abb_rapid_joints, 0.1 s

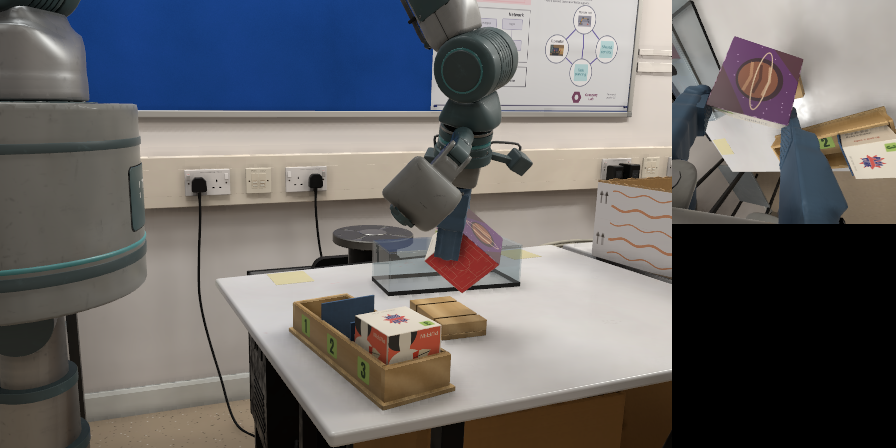R joints 31 59 90 -152 -40 -19, 563 -228 131, 7 32 -95, -56 -77 -30, 79. Torso joints 309. Camera 184 -911 318, 30 93 -20, 95 -31 0
MoveAbsJ [30.8,59.1,89.9,-151.6,-40.5,-18.9], vmax, fine, tool0;
g_MoveTo 79.4;
Set_torso [308.9];

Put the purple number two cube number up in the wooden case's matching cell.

MoveAbsJ [33.4,60.2,87.4,-154.0,-50.0,-11.8], vmax, fine, tool0;
g_MoveTo 50.0;
